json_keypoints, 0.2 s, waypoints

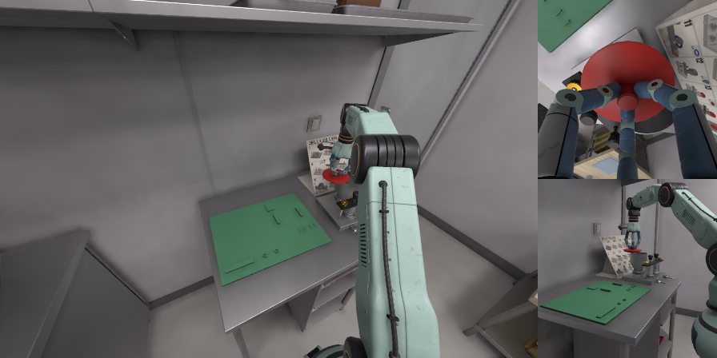R 468 -413 215, 0 0 -100, 35 -94 0, 18, tips 0 -17 146, 15 9 146, -14 8 146. Base. Camera 48 167 665, 70 -39 -60, -49 -87 0
{"arm": {"points": [467.5, -413.5, 334.6, 461.1, -395.4, 214.7, 474.2, -430.7, 214.6], "thumb": [0.0, -16.6, 145.7], "index": [15.3, 8.5, 145.9], "middle": [-13.9, 8.4, 145.8]}, "base": [0.0, 0.0, 0.000]}

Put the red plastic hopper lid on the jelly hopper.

{"arm": {"points": [460.7, -438.5, 333.5, 456.8, -427.7, 213.5, 464.8, -449.3, 213.5], "thumb": [0.0, -0.5, 137.6], "index": [-4.8, -4.4, 132.9], "middle": [5.9, -2.6, 133.8]}}
